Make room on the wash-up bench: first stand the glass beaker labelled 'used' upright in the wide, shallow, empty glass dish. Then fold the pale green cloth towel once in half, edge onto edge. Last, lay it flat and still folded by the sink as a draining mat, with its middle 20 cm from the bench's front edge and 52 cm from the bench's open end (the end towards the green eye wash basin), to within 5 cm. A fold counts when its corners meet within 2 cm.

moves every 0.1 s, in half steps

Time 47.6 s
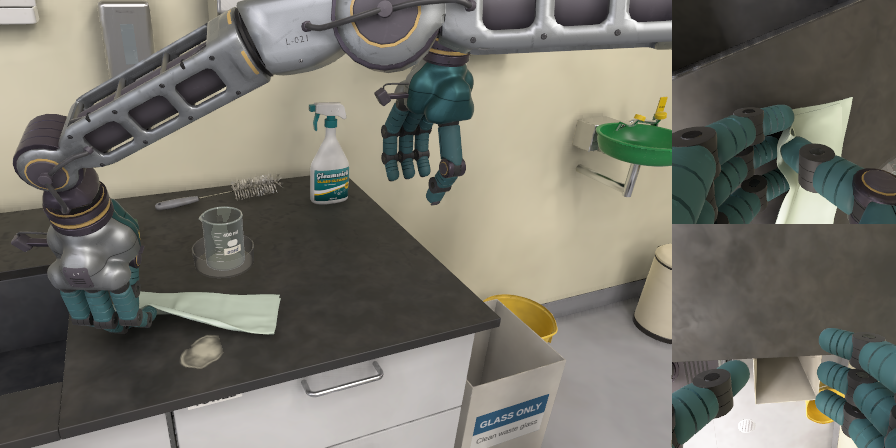C527 R543594490495599512462487592070t500449732i537547734m500548735r463547735e630438446 L411639436500594534499466594000t500512731i537497733m500484737r463499733e515512400

L508492500
hold
hold
hold
hold
hold
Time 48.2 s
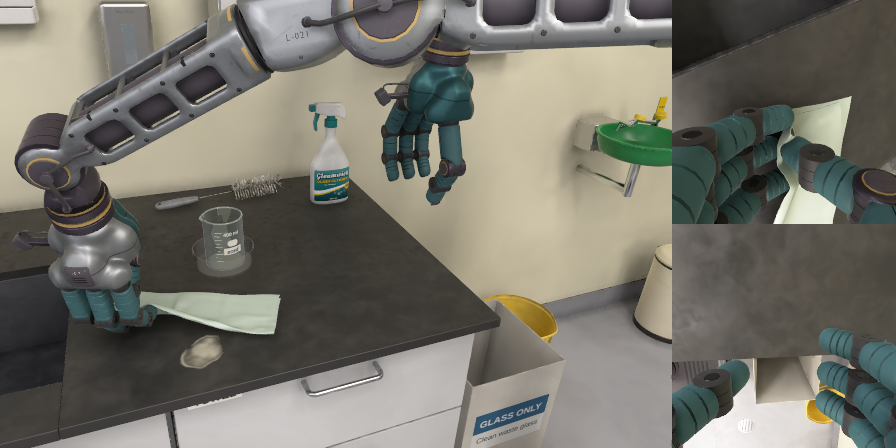C527 R543594490495599512462487592070t500449732i537547734m500548735r463547735e630438446 L411639436500594534499466594000t500512731i537497733m500484737r463499733e515511400

L508480506
L510466516
L510454524
L512454524
L509458520
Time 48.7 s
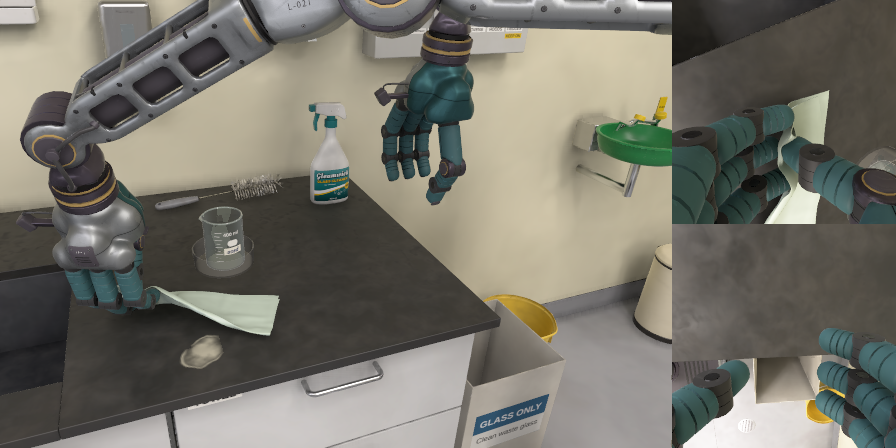C527 R543594490495599512462487592070t500449732i537547734m500548735r463547735e630438446 L412632441499594534499466594000t500512731i537497733m500484737r463499733e515502403

L508464517
L509478510
hold
hold
L503496497
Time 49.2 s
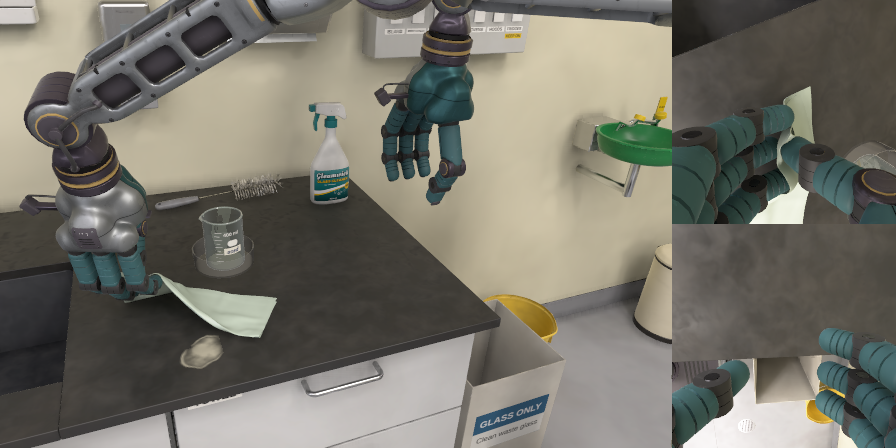C527 R543594490495599512462487592070t500449732i537547734m500548735r463547735e630438446 L413628444499594534499466594000t500512731i537497733m500484737r463499733e516498405

hold
L506492499
L509484502
L510476508
L508476517
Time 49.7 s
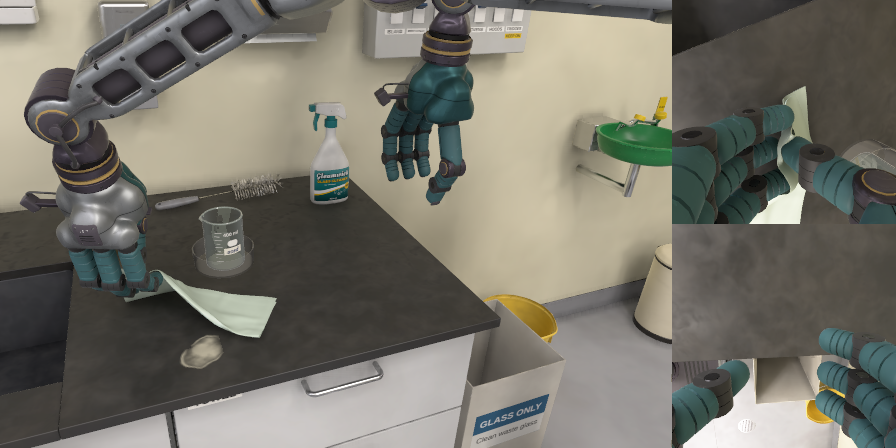C527 R543594490495599512462487592070t500449732i537547734m500548735r463547735e630438446 L413626444499594534499466594000t500512731i537497733m500484737r463499733e516495405

L507486523
L506492527
L504494528
L504494526
L505496521
